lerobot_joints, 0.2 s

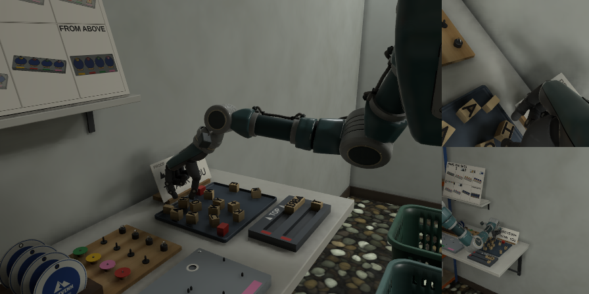R joints 21 33 -14 82 44 -60 -13, 595 -279 39, 0 0 -100, 95 31 0, 16, tips 15 25 124, 15 68 126, 6 43 75, -10 40 66, -21 39 60. Torso joints 779. Base. Camera 87 390 412, 49 -83 -29, -87 -50 -3
{"j1.pos": 20.7, "j2.pos": 33.4, "j3.pos": -13.7, "j4.pos": 81.8, "j5.pos": 43.6, "j6.pos": -59.8, "j7.pos": -12.8, "grip.pos": 16, "thumb_x.pos": 14.6, "thumb_y.pos": 25.3, "thumb_z.pos": 124.2, "index_x.pos": 15.0, "index_y.pos": 68.2, "index_z.pos": 125.7, "middle_x.pos": 6.4, "middle_y.pos": 43.4, "middle_z.pos": 74.5, "ring_x.pos": -9.9, "ring_y.pos": 40.3, "ring_z.pos": 65.8, "little_x.pos": -21.5, "little_y.pos": 39.3, "little_z.pos": 59.7, "t1.pos": 778.9, "forward.pos": 0.0, "left.pos": 0.0, "turn_left.pos": 0.0}

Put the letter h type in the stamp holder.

{"j1.pos": 20.5, "j2.pos": 33.3, "j3.pos": -13.7, "j4.pos": 81.3, "j5.pos": 43.6, "j6.pos": -59.3, "j7.pos": -13.1, "grip.pos": 16, "thumb_x.pos": 14.8, "thumb_y.pos": 25.9, "thumb_z.pos": 124.2, "index_x.pos": 14.8, "index_y.pos": 67.8, "index_z.pos": 125.7, "middle_x.pos": 6.3, "middle_y.pos": 43.4, "middle_z.pos": 74.7, "ring_x.pos": -9.9, "ring_y.pos": 40.3, "ring_z.pos": 65.6, "little_x.pos": -21.4, "little_y.pos": 38.8, "little_z.pos": 59.4, "t1.pos": 778.9, "forward.pos": -0.1, "left.pos": 0.1, "turn_left.pos": 0.0}
